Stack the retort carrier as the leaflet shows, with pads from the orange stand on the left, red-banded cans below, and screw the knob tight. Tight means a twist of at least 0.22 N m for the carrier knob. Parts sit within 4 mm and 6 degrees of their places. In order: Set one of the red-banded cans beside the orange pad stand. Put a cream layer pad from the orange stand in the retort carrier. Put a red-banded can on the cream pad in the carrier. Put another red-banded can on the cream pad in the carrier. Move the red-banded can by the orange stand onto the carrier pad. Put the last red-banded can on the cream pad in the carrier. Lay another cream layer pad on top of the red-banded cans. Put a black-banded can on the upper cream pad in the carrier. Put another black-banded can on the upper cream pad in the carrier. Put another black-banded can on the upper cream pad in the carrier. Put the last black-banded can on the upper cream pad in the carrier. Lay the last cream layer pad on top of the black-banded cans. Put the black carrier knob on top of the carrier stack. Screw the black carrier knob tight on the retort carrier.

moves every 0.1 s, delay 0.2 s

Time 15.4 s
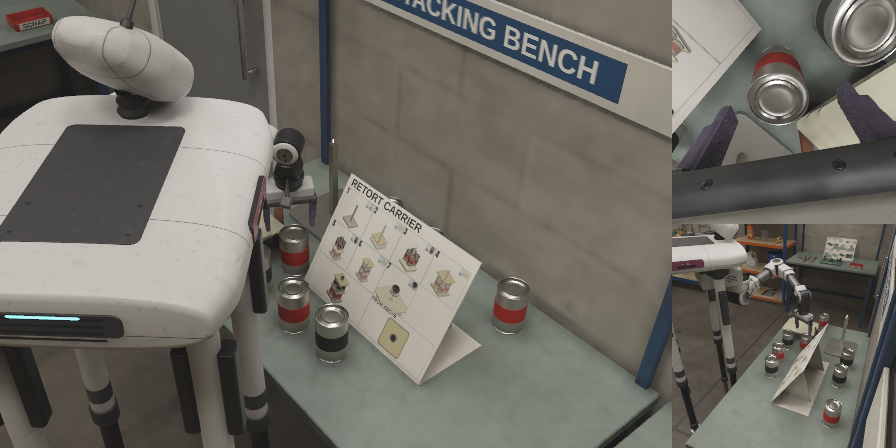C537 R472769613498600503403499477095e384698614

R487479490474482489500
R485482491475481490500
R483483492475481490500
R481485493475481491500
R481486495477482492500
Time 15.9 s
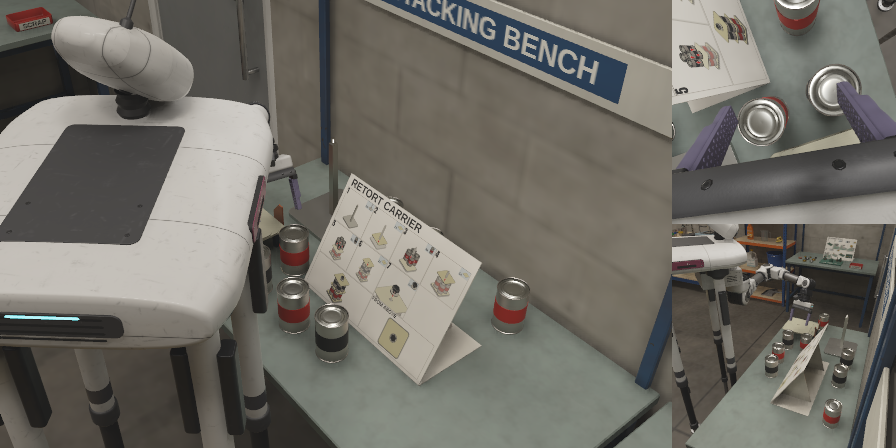C537 R466757607523588459414498449095e366710605

R488492497486488495500e481502480
Re493479492
Re499469498
Re502468499
R500500500499500500460e503470499
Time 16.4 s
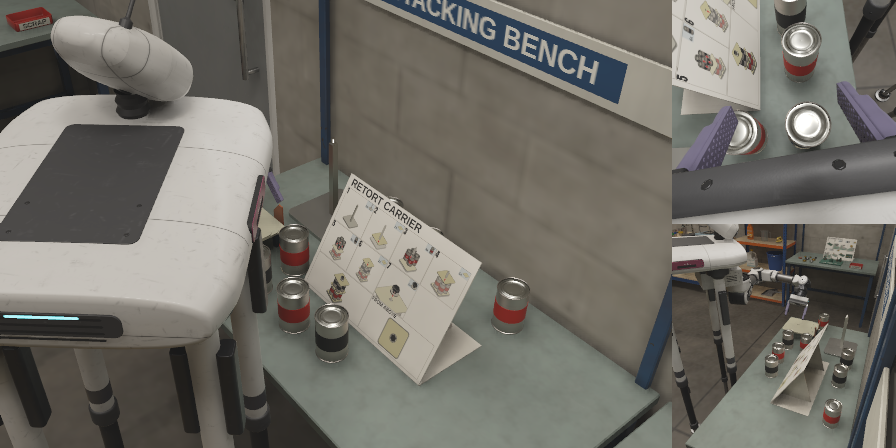C537 R458752605545569443429489431095e353715594

R494496499493495498460e493485490
R485491497484487495460e480508477
R479488498478481493500e471522466
R477487498476479492460e472523461
R478488499476480492467e474522459
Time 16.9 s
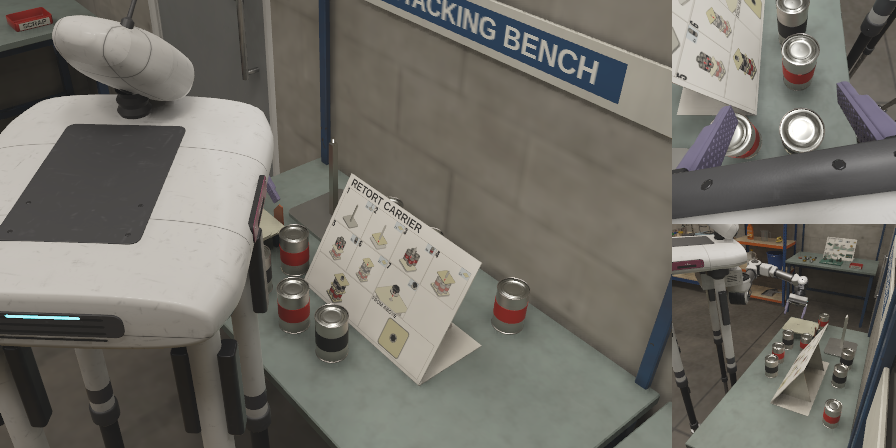C537 R456750604552561440435483426091e350706589

R478490500476480492500e478522459
R478490501476480492500e480520456
R477492502476480492500e483517455
R477494504477480492500
R477496506477479492500
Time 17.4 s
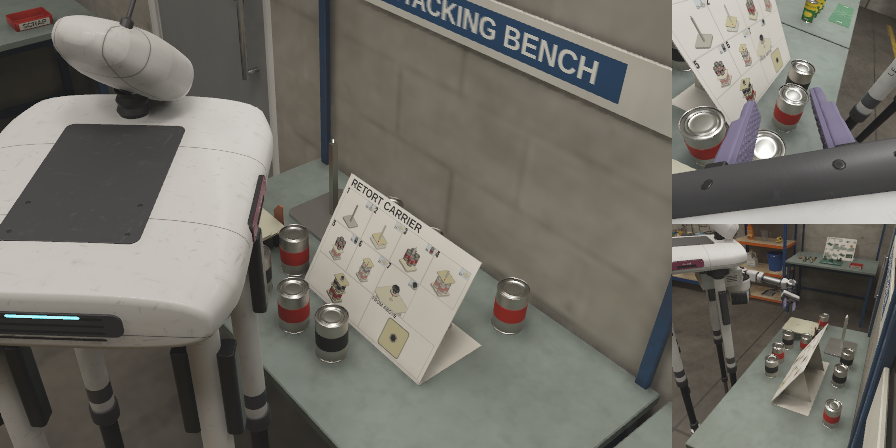C537 R444745604579528445459458419048e337717567

R476498508477479493500
R476502510477478494500
R476506511477478495500e497503455
R475509512478478495500e499499457
R474513513478477496500
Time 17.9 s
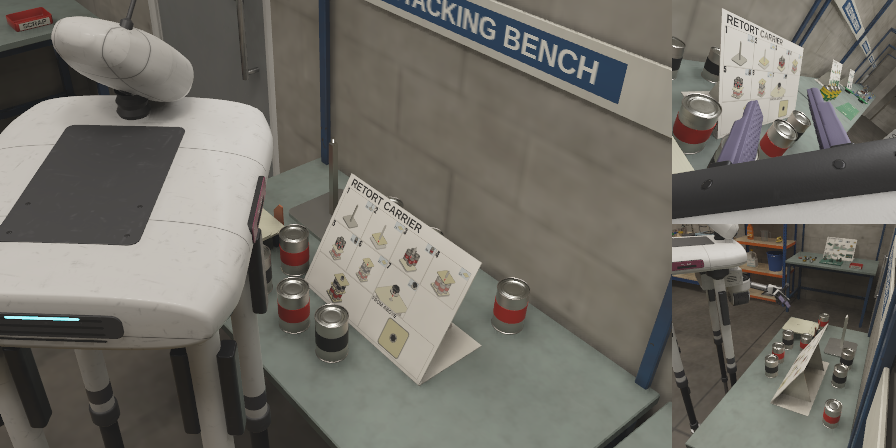C537 R432742607597497475481429432044e332725542

R472517512478477497500
R471521511478477497500
R470525510478477497500
R470529508479477497500
R470532506480478497500e508496469
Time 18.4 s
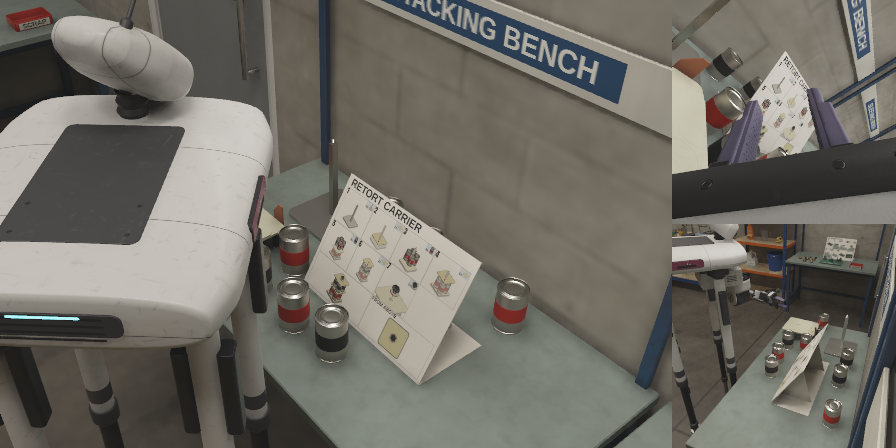C537 R416750613596489526498406467044e333724519

R476530504484482498500e506495479
R485525503489488499500e503497490
R493516502494494500500e501499497
R498507501e500500502
Re499497501
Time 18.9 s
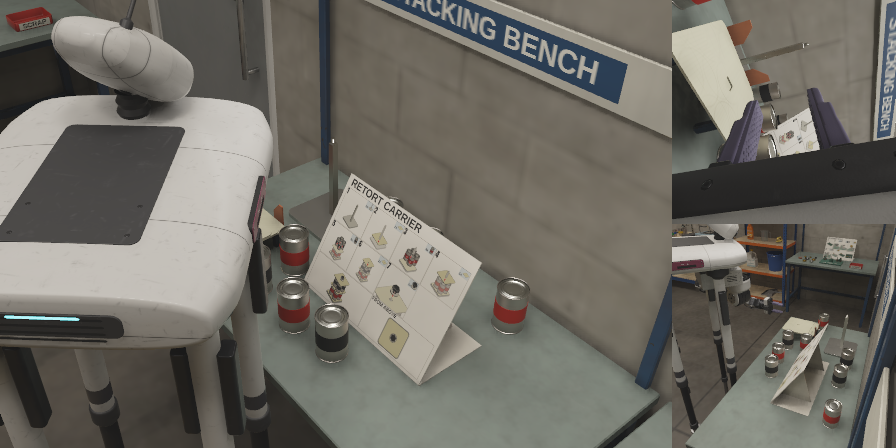C537 R403764616581498559499400497044e336722505

R500500500
R500500500500500500496
R501508499
R503521497
R506533496500500500506
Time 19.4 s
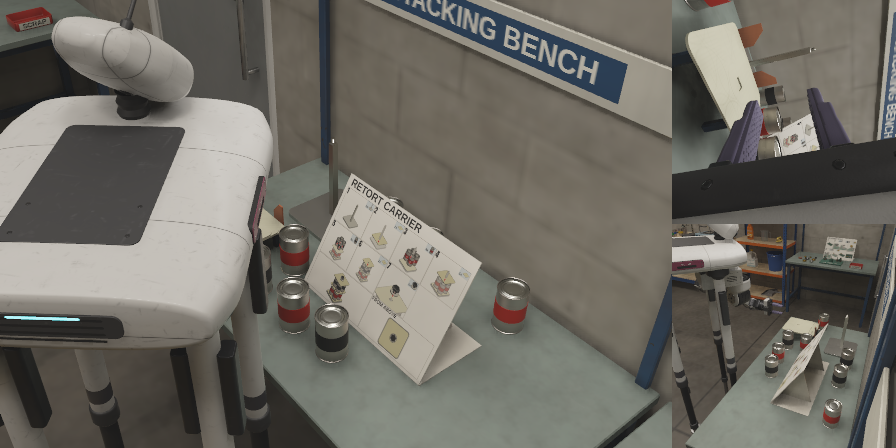C537 R402767617579500561499400500044e336722505

R509538497
R512535501
R515528506
R516518509500501501500
R516509511
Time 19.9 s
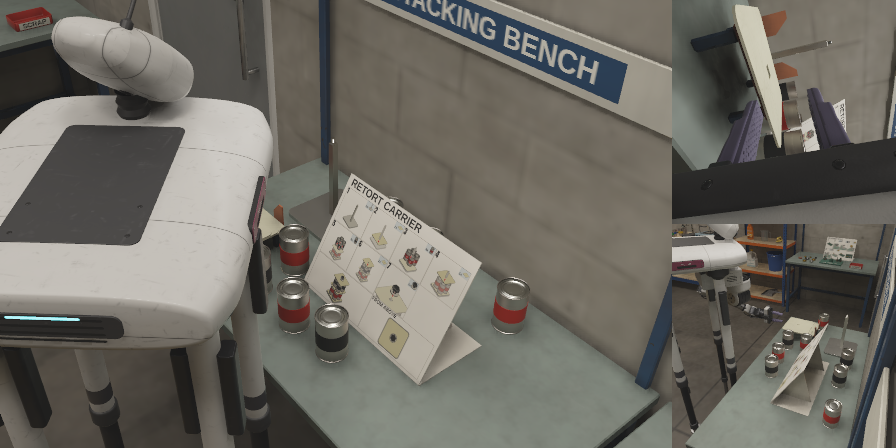C537 R406783616579499561499400500044e337735507

R515503511
R514500510
R509500507
R504500503
hold
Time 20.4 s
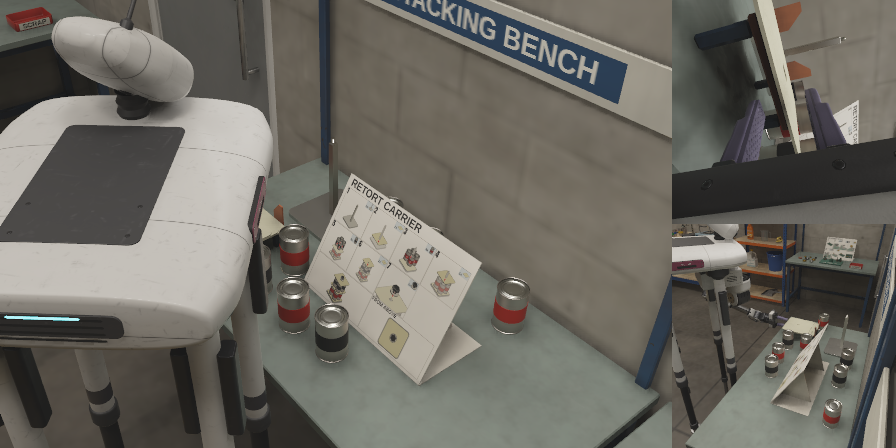C537 R414788621580500561500400500040e337742514

R500499500500499500460
hold
R500500500500500500500
hold
hold
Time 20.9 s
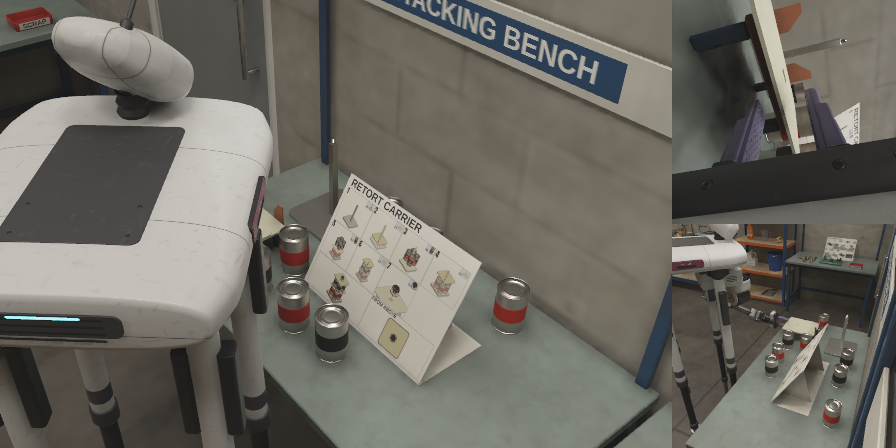C537 R415788622579500561500400500040e338743514

hold
hold
hold
hold
hold
